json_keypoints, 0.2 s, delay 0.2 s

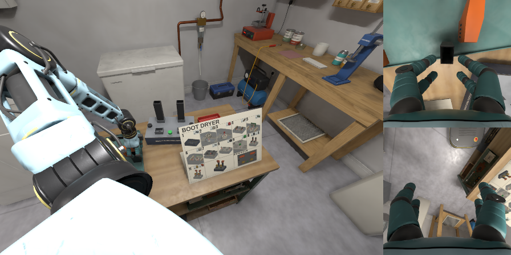R 381 -260 414, 0 0 -100, 0 100 0, 112, tips 19 -66 131, 19 66 131, -19 66 131, -19 -66 131. L 209 520 98, -5 5 -100, 64 77 0, 38, tips 19 27 131, 19 -27 131, -19 -27 131, -19 28 131. Base. Head 42 48. Camera 110 53 706, 50 45 -74, 67 -74 0
{"right": {"points": [381.5, -260.3, 534.0, 381.3, -325.9, 413.9, 381.4, -194.2, 414.1], "thumb": [18.6, -65.8, 131.2], "index": [18.6, 65.7, 131.2], "middle": [-18.6, 65.7, 131.2], "ring": [-18.6, -65.7, 131.2]}, "left": {"points": [215.6, 514.0, 217.3, 227.9, 542.1, 97.6, 190.3, 497.4, 97.5], "thumb": [18.6, 27.2, 130.8], "index": [18.6, -27.4, 130.9], "middle": [-18.6, -27.4, 131.1], "ring": [-18.6, 27.8, 131.1]}, "base": [0.0, 0.0, 0.000], "head": [0.734, 0.839]}

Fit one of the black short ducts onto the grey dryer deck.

{"right": {"points": [381.4, -260.1, 534.0, 381.4, -325.8, 413.9, 381.5, -194.1, 414.0]}, "left": {"points": [216.9, 514.1, 189.1, 229.3, 542.4, 69.5, 191.5, 497.4, 69.4], "thumb": [18.6, 27.3, 130.8], "index": [18.6, -27.7, 130.9], "middle": [-18.6, -27.1, 130.7], "ring": [-18.6, 27.4, 130.5]}, "base": [-0.1, 0.0, 0.000]}
